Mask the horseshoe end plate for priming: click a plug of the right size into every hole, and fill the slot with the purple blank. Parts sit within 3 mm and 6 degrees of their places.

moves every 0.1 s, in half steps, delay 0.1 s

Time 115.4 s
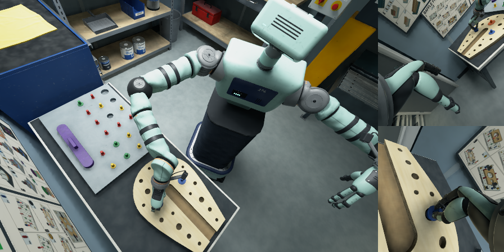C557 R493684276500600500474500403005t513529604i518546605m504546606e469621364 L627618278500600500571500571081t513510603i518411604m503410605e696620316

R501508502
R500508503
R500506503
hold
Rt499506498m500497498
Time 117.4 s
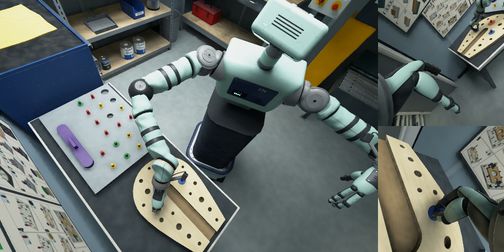C557 R494687276500600500474500403004t513529604i518546605m504545605e470623363 L627618278500600500571500571081t513510603i518411604m503410605e696621316

R498492501
R498488501
hold
hold
hold
hold
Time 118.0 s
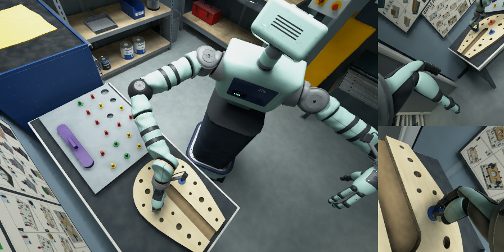C557 R494687276500600501474501403005t513528604i518546605m504545605e469622364 L627618278500600500571500571081t513510603i518411604m503410605e696620316

hold
R498492501
hold
Rt499507498m500498499
Rt500503500i500499500m500499500
Rt500499500i500501500m500501500
Rt500499500i500501500
Rt500498500i500502500m500502500
Ri500503500m500503500
Rt500495500i500506500m500507500
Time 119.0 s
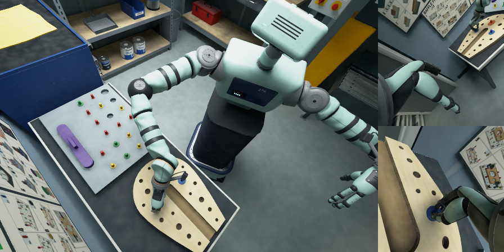C557 R494686276500600500474500403008t513526605i518548605m504546605e469622364 L627618278500600500571500571081t513510603i518411604m503410605e696620316

Rt500491500i500511500m500512500
Rt500493500m500511500
Rt500497500i499506500
hold
hold
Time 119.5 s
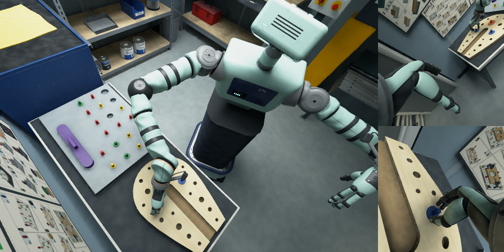C557 R494686276500600500474500403028t513518605i518559605m503559605e469622364 L627618278500600500571500571081t513510603i518411604m503410605e696620316

hold
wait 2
Re502538506
Re503568513
Re508574514
Re516574510
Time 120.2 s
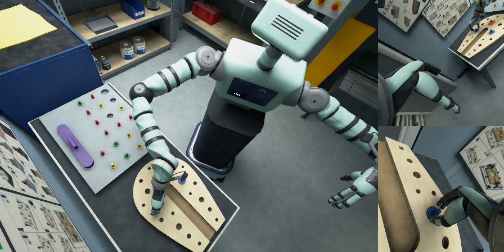C557 R494686276500600501474501403028t513519605i518559605m503560605e470633366 L627618278500600500571500571081t513510603i518411604m503410605e696621316

Re523574510
Re529576508
Re537576504
Re544574501
R498494501e542558498
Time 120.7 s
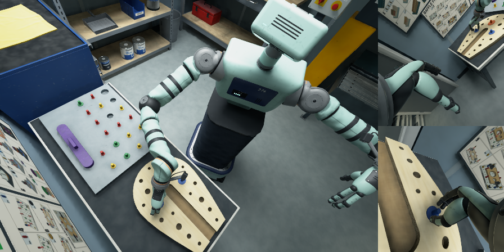C557 R494686276500600501474501403028t513519605i518559605m503560605e475649368 L627618278500600500571500571081t513510603i518411604m503410605e696621316

R500486503e525528496
R502478503
R501468504
R493460511
R480456523500504500500
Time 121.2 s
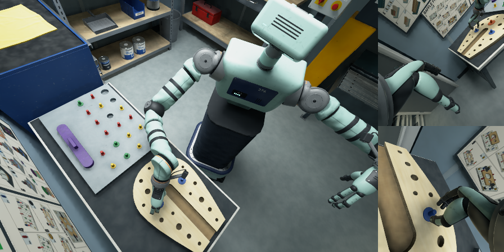C557 R493680277500600500474500403028t513519605i518559605m503560605e479655368 L627618278500600500571500571081t513510603i518411604m503410605e696620316

R463460540500508500500
R449472555500510500500
R440484565500510500500
R432490572500512500500
R430494573502512499500
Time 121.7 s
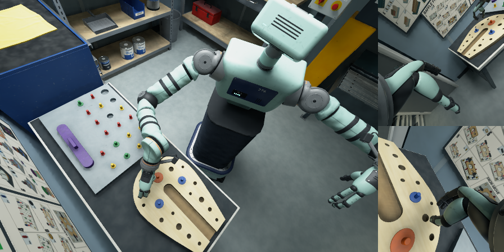C557 R479673291500600500465499406028t513519605i518559605m503560605e469653382 L627618278500600500571500571081t513510603i518411604m503410605e696621316

R430496573502512499500
R430496573500512500500
R429498571500512500500
R427500573502514499500
R429498574503514500500
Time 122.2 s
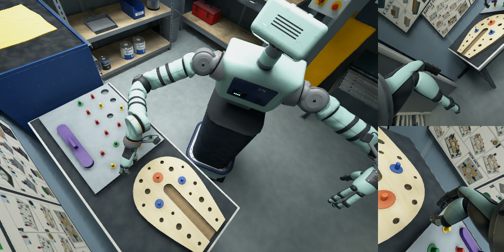C557 R459673311501600500454500411028t513519605i518559605m503560605e462649404 L627618278500600500571500571081t513510603i518411604m503410605e696621316

R429496578501512502500e490482571
R429498581500512500500e497486574
R429500578500512500500e499486567
R430500573501512502500e502486557
R429500568501514502500e504490548
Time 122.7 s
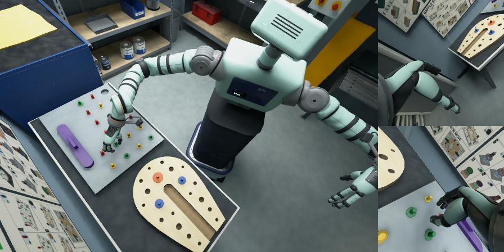C557 R439674332500600500444500417028t513519605i518559605m503560605e461644424 L627618279500600500571500571081t513510603i518411604m503410605e696621316

R428498570501514502500e507492545
R429500574503512500500e509494544
R433500576500512500500
R436498574500514500500
R433496573501514502500
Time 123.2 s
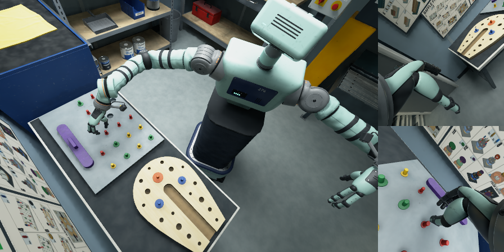C557 R420674352501600500435500424028t513519605i518559605m503560605e464642437 L627618279500600500571500571081t513510603i518411604m503410605e696621316

R432496572501512502500
R430496573501512502500
R431496574501514502500e506502511
R431498574501514502500e504502505
R429500574501512502500e499498498
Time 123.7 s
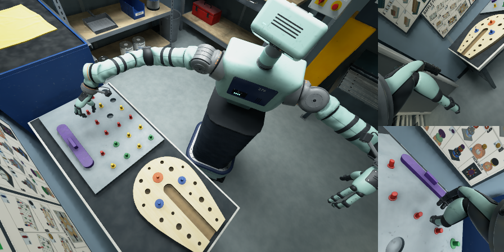C557 R400674373501600500426500433028t513519605i518559605m503560605e466642442 L627618278500600500571500571081t513510603i518411604m503410605e696621316

R427500573501512502500e495496494
R432500569501512502500e491494489
R440504563501512502500e490494485
R450510552501510502500e492498481
R465522540501508502500
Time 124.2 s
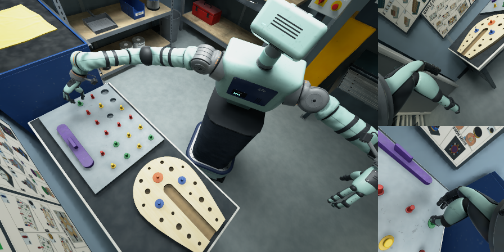C557 R384675389501600500420500440028t513519605i518559605m503560605e464641441 L627618278500600500571500571081t513510603i518411604m503410605e696621316

R479530525
R490528510501502502500
R498520501
hold
R503498500
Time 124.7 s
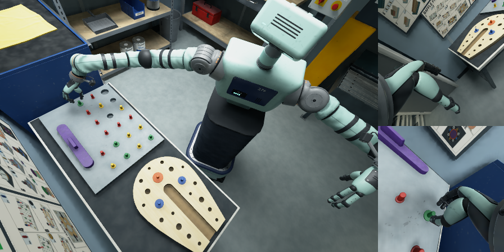C557 R379682394500600500418500443028t513519605i518559605m503560605e464643437 L627618278500600500571500571081t513510603i518411604m503410605e696621316

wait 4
R503494500
hold
hold
hold
R503496500
hold
hold
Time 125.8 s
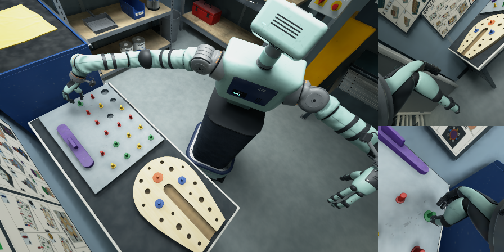C557 R379682394500600500418500443028t513519605i518559605m503560605e464643438 L627618278500600500571500571081t513510603i518411604m503410605e696621316

hold
R502500503
R502506506
R502510506
R504512505
R502514503
R502514503
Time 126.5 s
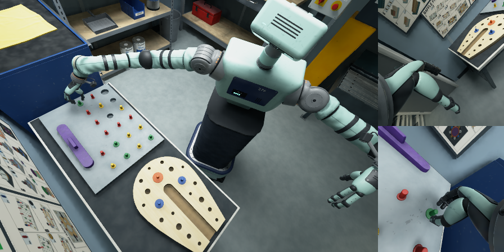C557 R379685394500600500418500443028t513519605i518559605m503560605e465644438 L627618278500600500571500571081t513510603i518411604m503410605e696621316

R501510502
R501504502
hold
hold
Rt500504500i500497500m500498500
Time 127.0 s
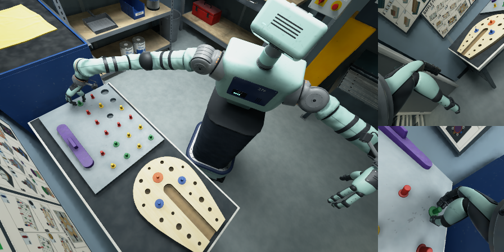C557 R379688395500600500418500443028t513519605i518559605m503560605e465646437 L627618278500600500571500571081t513510603i518411604m503410605e696621316

Rt500506500i500495500m500496500
Rt500506500i500495500m500496500
Rt500505500i500495500m500496500
Rt500505500i500495500m500496500
Rt500505500i500495500m500496500
Rt500505500i500495500m500496500
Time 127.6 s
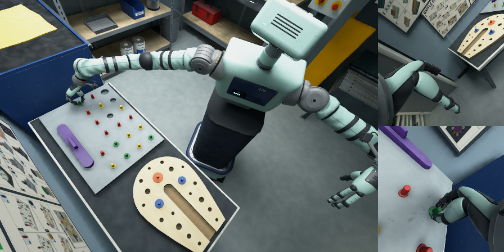C557 R379688395500600500418500443013t513527605i517552605m504554605e465646437 L627618278500600500571500571081t513510603i518411604m503410605e696621316

Rt500505500i500495500m500496500
Rt500500499i500499500m500496501
Rt500500499m500495500
Ri500500499m500495500
Rm500494500
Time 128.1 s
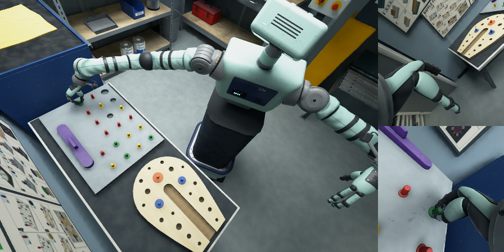C557 R379688395500600500418500443008t513528604i518550606m504547605e465646437 L627618278500600500571500571081t513510603i518411604m503410605e696621316

Rt500502500i500497500m500500499
Rt500506499i500494499m500500499
R503490500
R503484500t501507498i500494498m500499500
R501478502m500498500
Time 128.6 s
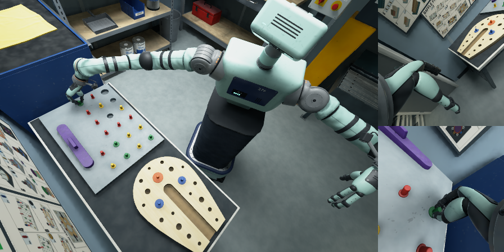C557 R379688395500600500418500443005t512529605i518549606m503545605e465645437 L627618278500600500571500571081t513510603i518411604m503410605e696621316

R502476503i499494498
R502470503
R504460502t501507498m500499499
R509450495
R520444484500496500500t502507498i500493498
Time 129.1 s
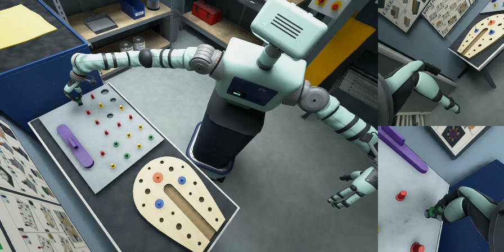C557 R380681395500600500418500443004t512529604i518549606m503544605e464642439 L627618278500600500571500571081t513510603i518411604m503410605e696621316

R538454465500492500500
R555466447499490498500t502508498
R566482432499490498500i499493497
R572494423500488500500
R573498425499486498500
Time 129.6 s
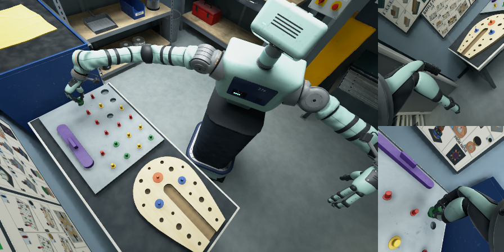C557 R391671383500600500422500437004t513530604i518548606m503544604e465639443 L627618279500600500571500571081t513510603i518411604m503410605e696621316

R573498427499486498500
R574500426499486498500
R574500426499486498500
R574498426499486498500e492506473
R573494425499488498500
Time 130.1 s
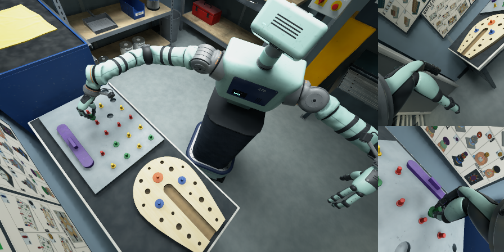C557 R410672362500600501431500428004t513530604i518548606m503544604e464640441 L627618278500600500571500571081t513510603i518411604m503410605e696620316

R573492425499488498500
R574492426499486498500
R574496426499486498500
R571498426497486500500e488510446
R570498427497486500500e491516441
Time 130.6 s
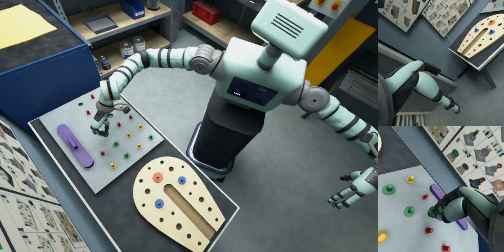C557 R430671341500600501440501420004t513530604i518548606m503544604e461639431 L627618278500600500571500571081t513510603i518411604m503410605e696620316

R571500429499486498500e493516437
R571498429499488498500e497518431
R571498426499488498500e503524426
R572496423497486500500
R576496422497486500500
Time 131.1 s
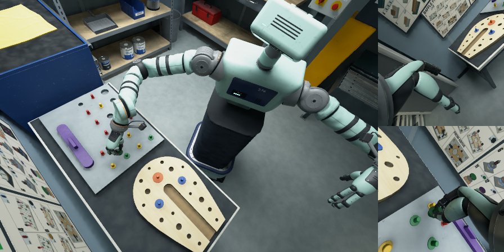C557 R451672319500600501451501413004t513530604i518548606m503544604e460644409 L627618278500600500571500571081t513510603i518411604m503410605e696620316

R575496423499486498500
R572496423500486500500
R570498424498488501500
R568502428497488500500
R559512439499490498500
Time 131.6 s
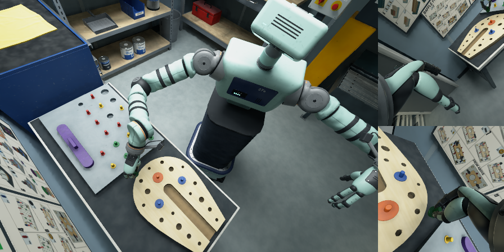C557 R469672299500600501461501408004t513530604i518548606m503544604e464648390 L627618278500600500571500571081t513510603i518411604m503410605e696620316

R548522452499492498500
R531532471497494500500t503508498
R514536489
R504530499
R502518503
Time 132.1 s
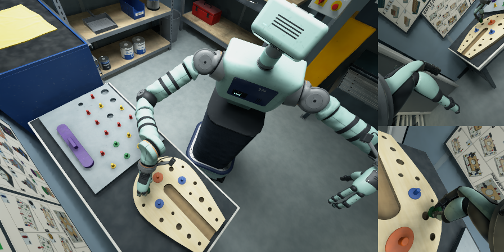C557 R480680287500600500467500406004t513530605i518549606m503544604e471653380 L627618278500600500571500571081t513510603i518411604m503410605e696620316

R501508504
hold
hold
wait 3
R498498504
hold
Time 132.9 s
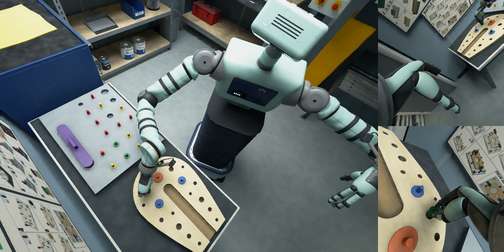C557 R481682287500600500467500406004t513530605i518549606m503544604e471654380 L627618278500600500571500571081t513510603i518411604m503410605e696620316

R500496503t501508497
hold
hold
hold
hold
